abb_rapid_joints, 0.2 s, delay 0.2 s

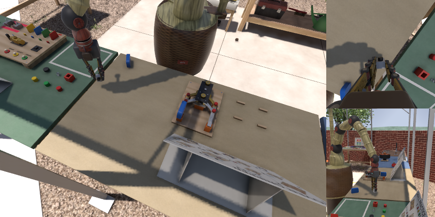R joints 50 23 38 87 0 31 -65, 395 -428 916, 0 -1 -100, 27 -96 1, 25. Torso joints 315. Base. Camera 950 -89 1501, -55 -1 -83, -7 100 4
MoveAbsJ [49.5,23.1,37.8,87.3,-0.2,31.3,-64.8], vmax, fine, tool0;
g_MoveTo 24.7;
Set_torso [315.3];
Set_base [0.0,0.0,0.0];

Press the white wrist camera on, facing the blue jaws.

MoveAbsJ [41.3,14.0,40.7,97.2,-0.5,27.6,-51.2], vmax, fine, tool0;
g_MoveTo 13.9;
Set_base [0.2,0.1,0.0];
